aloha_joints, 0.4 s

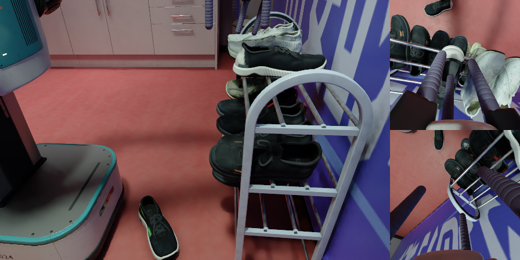R joints 139 -10 14 59 27 -94 46, 709 -52 836, 0 0 -100, 0 100 0, 116. L joints 122 -5 -5 42 43 -112 65, 742 209 760, -22 1 -98, -46 88 11, 52. Torso joints 416. Camera 689 -682 955, -11 83 -54, 99 11 -3
[2.122, -0.085, -0.087, 0.737, 0.753, -1.960, 1.134, 0.45, 2.424, -0.179, 0.239, 1.033, 0.465, -1.640, 0.794, 1.00, 0.416]

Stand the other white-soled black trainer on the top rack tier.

[2.174, -0.095, -0.092, 0.831, 0.732, -1.902, 1.088, 0.48, 2.434, -0.175, 0.238, 1.050, 0.462, -1.630, 0.787, 1.00, 0.417]
